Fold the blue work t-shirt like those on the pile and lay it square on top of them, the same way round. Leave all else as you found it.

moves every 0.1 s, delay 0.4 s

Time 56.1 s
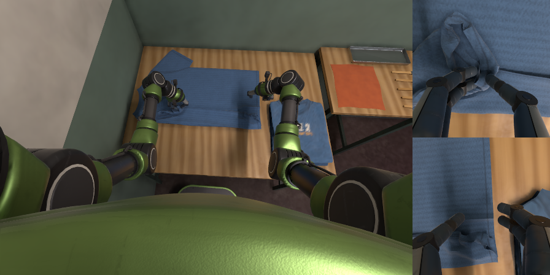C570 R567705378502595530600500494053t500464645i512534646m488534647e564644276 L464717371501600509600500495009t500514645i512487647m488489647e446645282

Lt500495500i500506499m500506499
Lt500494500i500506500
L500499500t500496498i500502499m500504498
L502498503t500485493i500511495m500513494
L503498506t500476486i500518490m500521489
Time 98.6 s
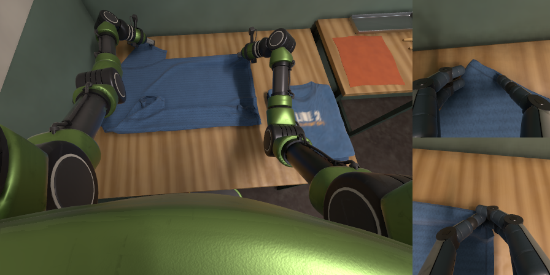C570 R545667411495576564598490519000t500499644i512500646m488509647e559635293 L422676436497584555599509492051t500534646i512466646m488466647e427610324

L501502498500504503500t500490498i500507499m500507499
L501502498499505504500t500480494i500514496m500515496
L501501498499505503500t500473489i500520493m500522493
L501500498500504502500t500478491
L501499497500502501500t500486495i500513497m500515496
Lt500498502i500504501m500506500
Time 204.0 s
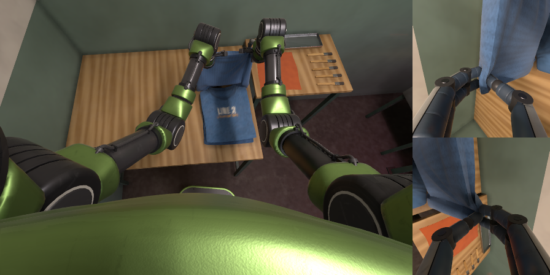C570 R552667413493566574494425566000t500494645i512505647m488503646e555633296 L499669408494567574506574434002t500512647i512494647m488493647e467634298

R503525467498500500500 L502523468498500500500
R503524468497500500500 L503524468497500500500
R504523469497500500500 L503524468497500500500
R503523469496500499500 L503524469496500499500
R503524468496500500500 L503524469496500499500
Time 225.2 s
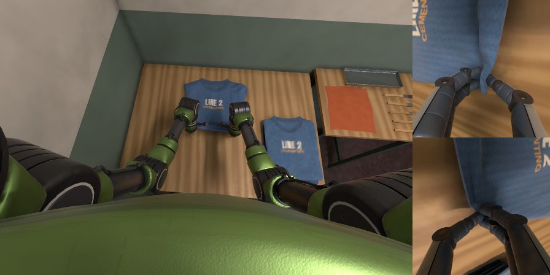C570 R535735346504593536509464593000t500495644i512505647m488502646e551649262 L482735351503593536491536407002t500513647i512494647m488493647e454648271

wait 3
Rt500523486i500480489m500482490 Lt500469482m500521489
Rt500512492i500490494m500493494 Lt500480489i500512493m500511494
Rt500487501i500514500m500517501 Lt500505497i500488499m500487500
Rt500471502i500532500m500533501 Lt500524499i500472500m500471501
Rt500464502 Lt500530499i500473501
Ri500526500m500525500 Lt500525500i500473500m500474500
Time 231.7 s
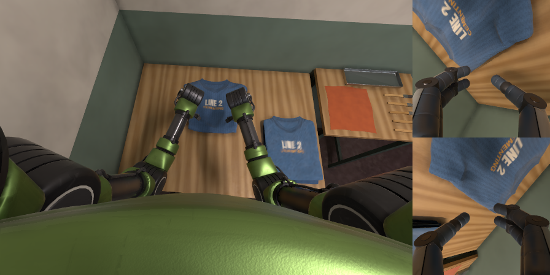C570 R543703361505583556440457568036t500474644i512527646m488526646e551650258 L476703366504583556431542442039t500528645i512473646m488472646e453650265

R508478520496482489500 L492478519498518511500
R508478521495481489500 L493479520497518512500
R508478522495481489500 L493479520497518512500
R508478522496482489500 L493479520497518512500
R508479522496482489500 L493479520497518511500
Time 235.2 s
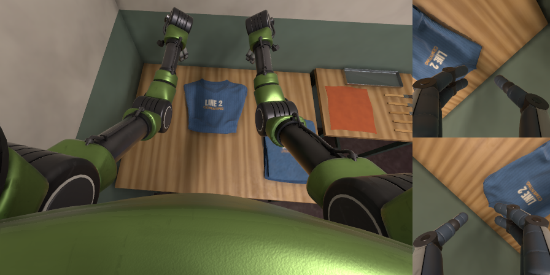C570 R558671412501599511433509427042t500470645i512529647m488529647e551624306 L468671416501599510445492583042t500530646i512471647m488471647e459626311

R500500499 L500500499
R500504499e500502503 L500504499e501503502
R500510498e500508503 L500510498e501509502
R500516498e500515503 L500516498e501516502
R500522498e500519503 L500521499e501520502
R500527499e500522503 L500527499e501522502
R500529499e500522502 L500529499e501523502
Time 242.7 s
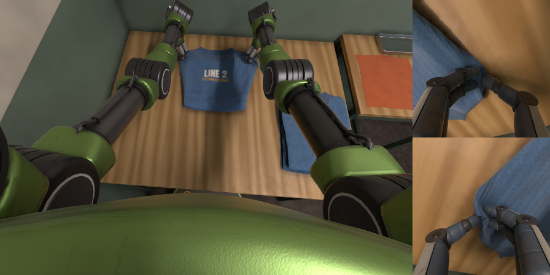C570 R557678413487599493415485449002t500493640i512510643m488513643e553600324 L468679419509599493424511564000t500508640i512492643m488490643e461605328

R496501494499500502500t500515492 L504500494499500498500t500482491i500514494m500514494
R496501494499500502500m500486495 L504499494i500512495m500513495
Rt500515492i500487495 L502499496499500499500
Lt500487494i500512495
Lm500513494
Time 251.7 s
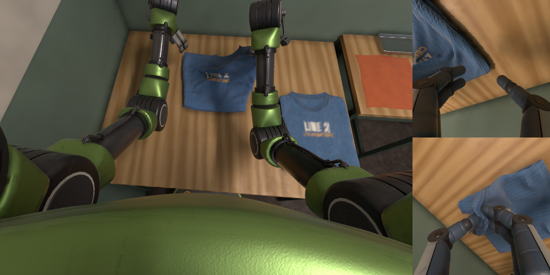C570 R550639385501599514443512419000t500493642i512508644m488509644e548635292 L469656412525597509428512569050t500534645i512467647m488467647e455625313

L503516507498493495500
L503515505499494495500
L503514504499494495500
L503513503499494495500
L503512502499495496500
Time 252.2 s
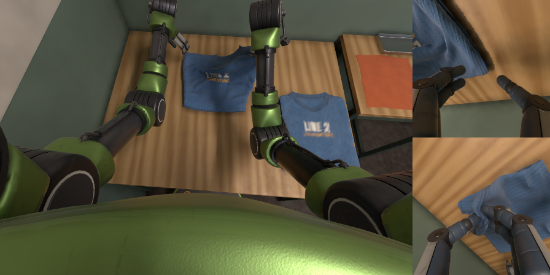C570 R550639385501599514443512419000t500493642i512507644m488509644e548635292 L470664416532594509422521559050t500534645i512467647m488467647e455622315

L502512501499495496500
L502510500499496497500
L503509500499496497500
L505511499
L506512499
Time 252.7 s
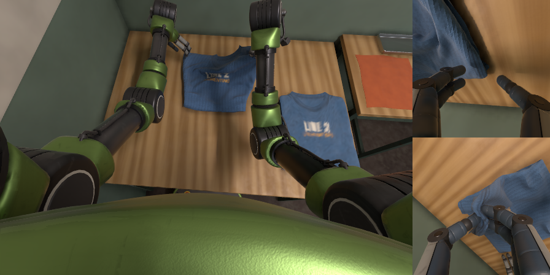C570 R550639385501599514443512419000t500493642i512507644m488509644e548635292 L471670418538592511419528552050t500534645i512467647m488467647e454621317

L504509498
hold
hold
hold
hold
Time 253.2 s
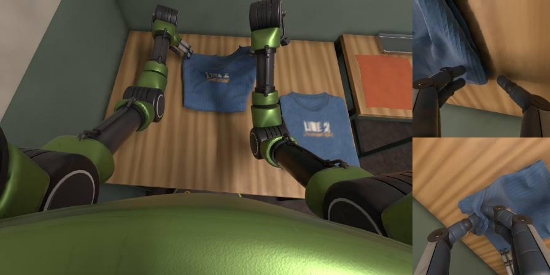C570 R550639385501599514443512419000t500493642i512507644m488509644e548635292 L473675418540591511418530549050t500534645i512467647m488467647e454621317

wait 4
L503499498t500492500i500509500m500509500
L506500497t500497499i500503499m500503499
L508500496t500489497i500509498m500509498
L508501496t500495500i500506500m500505500
Lt500497501i500504500
Lt500499502i500503501m500503501
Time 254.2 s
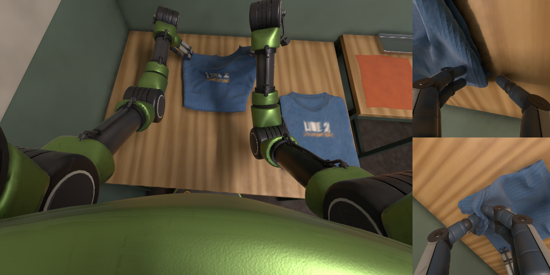C570 R550639385501599514443512419000t500493642i512507644m488509644e548635292 L474676418540591511418530549041t500530645i512472647m488472647e455621317

Lt500496499i500503499m500503499
Lt500485495i500511497m500511497
Lt500477491i500518494m500518494
Lt500483494i500514496m500514496
Lt500494499i500507499m500507499
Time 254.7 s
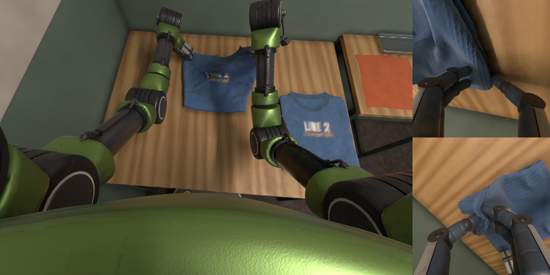C570 R550639385501599514443512419000t500493642i512507644m488509644e548635292 L476676417540591511418530549029t500524645i512478646m488478646e456621316

Lt500500502i500502501m500502501
Lt500502502i500501501m500501501
Lt500502502m500500501
Lt500503502i500500501
Lt500503502i500499501m500499501
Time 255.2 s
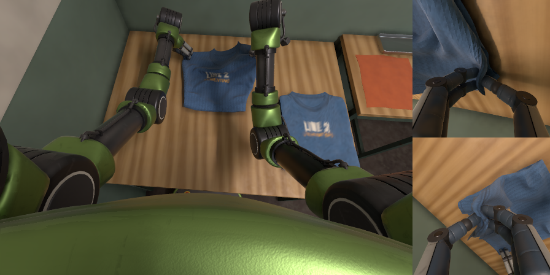C570 R550639385501599514443512419000t500493642i512507644m488509644e548635292 L476676417540591511418530549002t500508641i512489644m488489644e456621316

Lt500503502
L502499499t500495499i500505499m500504499
L504499498t500485493i500512495m500512495
L506499497t500478488i500517492m500517492
L506499497i500516493m500516493
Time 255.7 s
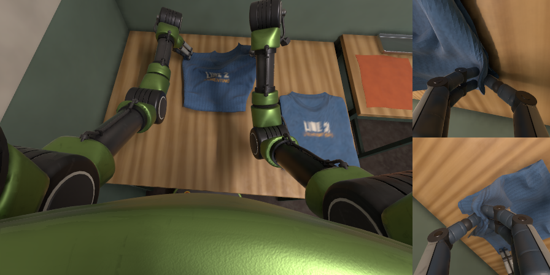C570 R550639385501599514443512419000t500493642i512507644m488509644e548635292 L476676417540591511418530549007t500512644i512489645m488488646e456621316

L505499497
hold
hold
hold
hold
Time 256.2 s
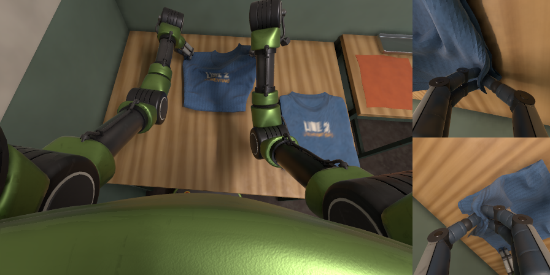C570 R550639385501599514443512419000t500493642i512507644m488509644e548635292 L478676416540591511418530549000t500509643i512492644m488492644e456622316

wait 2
L500496498501502501500
L499493497501503503500
L498489495502505504500
L498487494502506505500
L497486493502507505500
L497485493502507506500
L497484493502507506500m500515493
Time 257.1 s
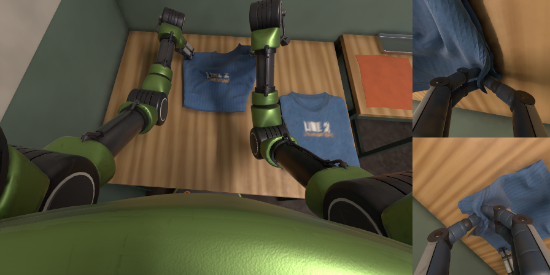C570 R550639385501599514443512419000t500493642i512507644m488509644e548635292 L478675416539592511419528551000t500509643i512492644m488492645e457623315

L497484493502507506500
L497485493502507506500
L497486493501507506500i500516493
L498487493501506505500
L499489494501505504500
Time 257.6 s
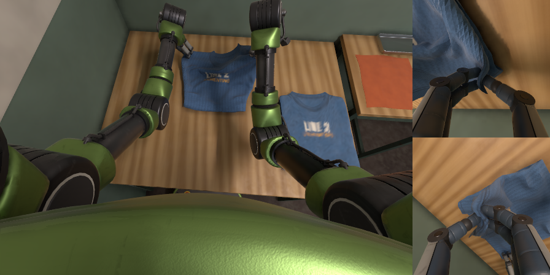C570 R550639385501599514443512419000t500493642i512507644m488509644e548635292 L477668413532594510423519561000t500509643i512492644m488492644e457625312

L499493496
hold
L500499499500501500500
L500499499
hold
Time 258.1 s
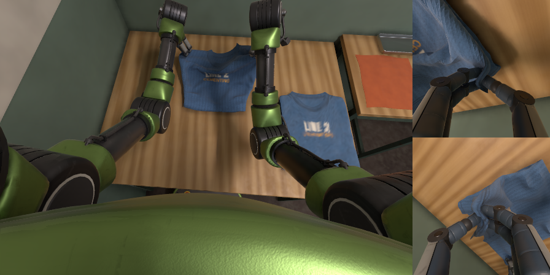C570 R550639385501599514443512419000t500493642i512507644m488509644e548635292 L475663411525596510428512568000t500508642i512493644m488493644e458627310

hold
hold
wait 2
L499495498501502502500
L498490496501503503500
L498486493501505504500
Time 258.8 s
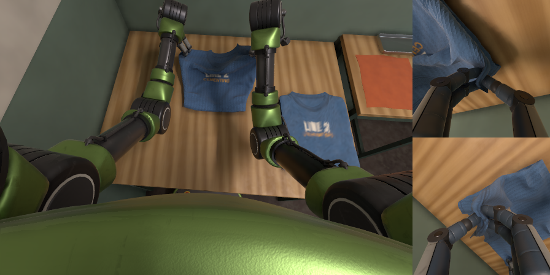C570 R550639385501599514443512419000t500493642i512507644m488509644e548635292 L475663411525596509428512569000t500508642i512493644m488493644e458627310

L497483491502506505500
L496481489502507506500
L495480488502508506500
L495480487502508506500
L496480485502508507500
L497480483502509507500
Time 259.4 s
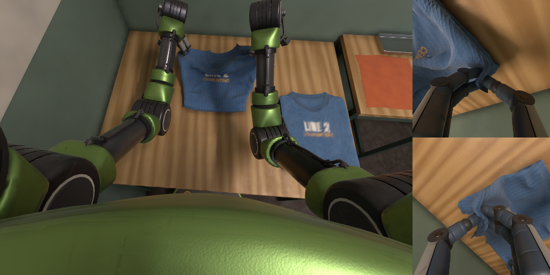C570 R550639385501599514443512419000t500493642i512507644m488509644e548635292 L474658408520597510433506574000t500508642i512493644m488493644e458628308

L497479482502509507500
L497480482502508507500
L497481481502508507500
L498483481502508506500
L498484481501507505500
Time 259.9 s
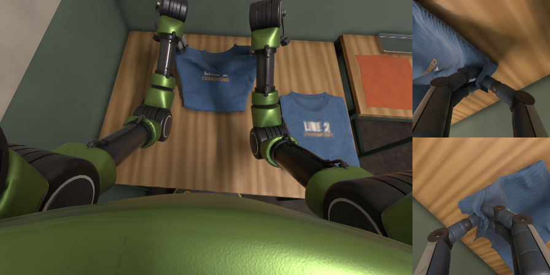C570 R550639385501599514443512419000t500493642i512507644m488509644e548635292 L472649402511599511443497582000t500508642i512493644m488493644e459631305

L497487483501506505500
L497489485501505504500
L498493490
hold
hold
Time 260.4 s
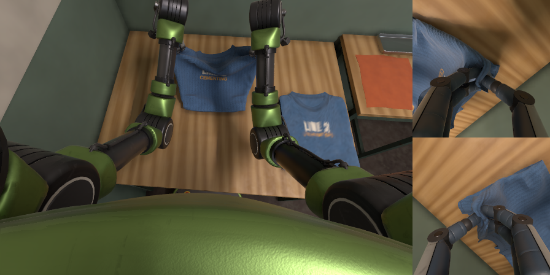C570 R550639385501599514443512419000t500493642i512507644m488509644e548635293 L471641394503599513453490588000t500508642i512493644m488493644e459634300

hold
hold
hold
B498500500
B490500500
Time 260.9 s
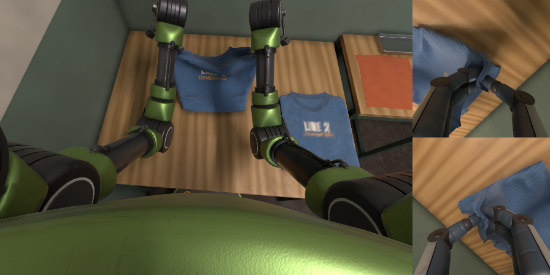C570 R550639385501599514443512419000t500493642i512507644m488509644e548635293 L470639391501599514457488589000t500508642i512493644m488493644e459635299

L500499498 B476500500
B463500500
B452501500
B444501499
B440501499
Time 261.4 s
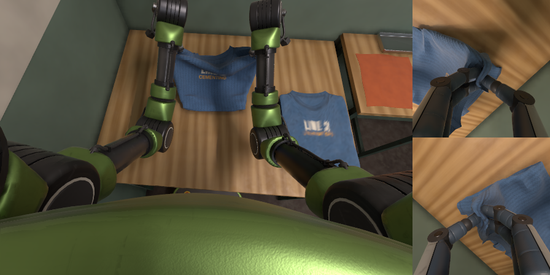C570 R549639384501599513443512419000t500493642i512507644m488509644e548635290 L470640390501599513457488589000t500508642i512493644m488493644e459635296

B440500500
B443500500
B449500500
B458501500
B469501500
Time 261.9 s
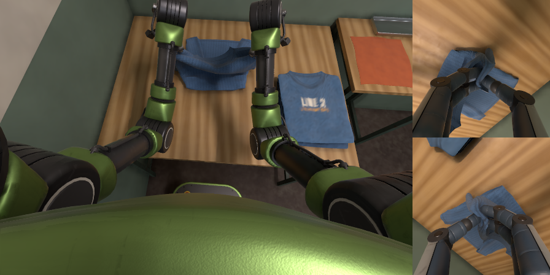C570 R550638385501599514443512419000t500493642i512507644m488509644e548635293 L470639391501599514457488589000t500508642i512493644m488493644e459635300

B482500500
hold
R501501502
hold
hold
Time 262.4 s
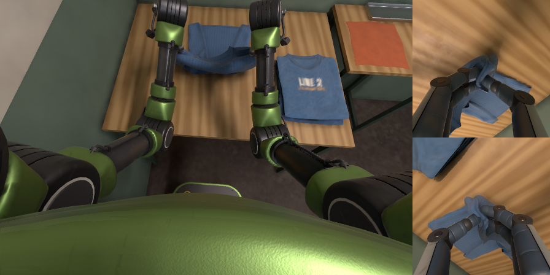C570 R550638386501599514443513419000t500493642i512507644m488509644e549635295 L470639393501599514457488589000t500508642i512493644m488493644e460635301

hold
hold
hold
hold
hold
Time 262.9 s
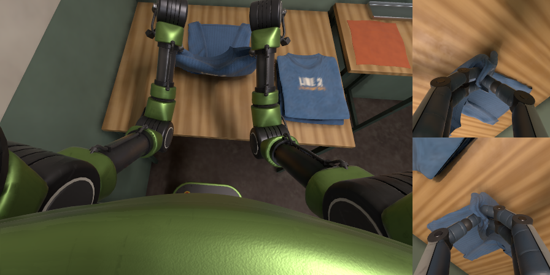C570 R550639385501599514443512419000t500493642i512507644m488509644e548635292 L470639391501599514457488589000t500508642i512493644m488493644e459635299

hold
hold
hold
hold
R500497499 L500497499
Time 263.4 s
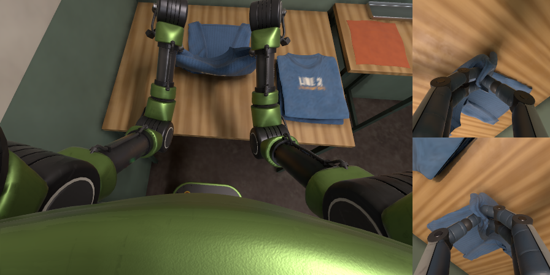C570 R550639385501599514443512419000t500493642i512507644m488509644e548635292 L470639391501599514457488589000t500508642i512493644m488493644e459635299

R500490499e500490501 L500490499e500490501
R500481499e500481501 L500481499e500481501
R500472499e500474502 L500473499e500474502
R500469499e500473503 L500469498e501473503
R500470499e500473504 L500470499e501473504
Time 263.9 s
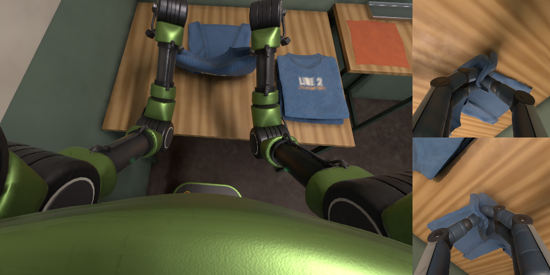C570 R550638385501599514443512419000t500493642i512507644m488509644e548635293 L470639391501599514457488589000t500508642i512493644m488493644e459635299

R500474499e500474502 L500474499e500474502
R500476499e500475501 L500476499e500475501
R500476499e500475501 L500476499e500475501
R500475499e500475501 L500475499e500475501
R500478499e500476500 L500478499e500476500
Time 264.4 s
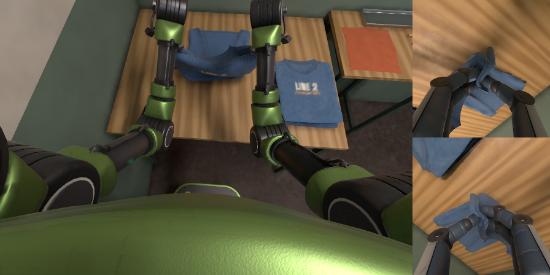C570 R550637385501599514443512419000t500493642i512507644m488509644e548634294 L470637391501599514457488589000t500508642i512493644m488493644e459635300

R500485499e501481498 L500485499e499481498
hold
hold
hold
hold
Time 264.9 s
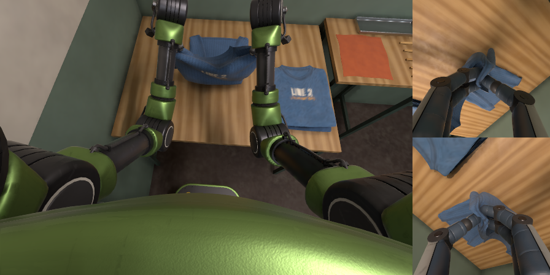C570 R550638385501599514443512419000t500493642i512507644m488509644e548635293 L470638391501599514457488589000t500508642i512493644m488493644e459635299

hold
hold
hold
hold
R500499497 L499499497
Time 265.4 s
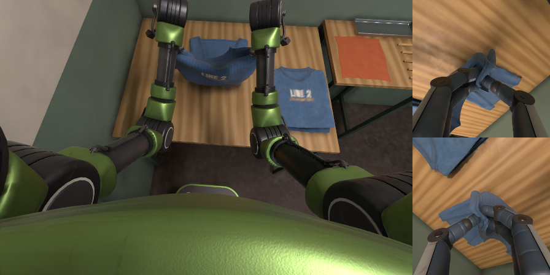C570 R550639385501599514443512419000t500493642i512507644m488509644e548635293 L470639391501599514457488589000t500508642i512493644m488493644e459635299

R500499492 L498499492
R501500485501499500500 L497499485501501500500
R501501479502498500500 L497500479502502500500
R501501475502498499500 L496501476
R501503472502498499500 L496502474502502501500
R501505471502498499500 L495504472502502501500
R501507470502497500500 L495506471502503500500
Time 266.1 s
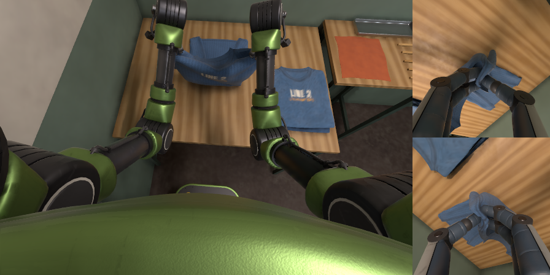C570 R550639382501599515443513419000t500493642i512507644m488509644e549637289 L469639388501599515457487589000t500508642i512493644m488493644e458638295

R501508469502497500500 L494508470502503500500
R500509468502497499500 L495509469502503500500
R499511467502497499500 L496510467502502501500
R499513467502497499500 L496512467502502501500
R498516468 L496516467502503501500
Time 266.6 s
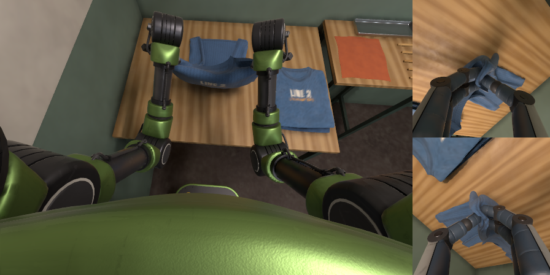C570 R550641370501598518447516417000t500493642i512507644m488509644e550644277 L468641377501598518461484590000t500508642i512493644m488493644e456644284

R498521468502498499500 L496520467502503500500
R497526467502497499500 L496524466502503500500
R498529467502497499500 L497528466502503500500
R499529467502497499500 L497530466502503501500
R499529469502497499500 L498530469502503501500
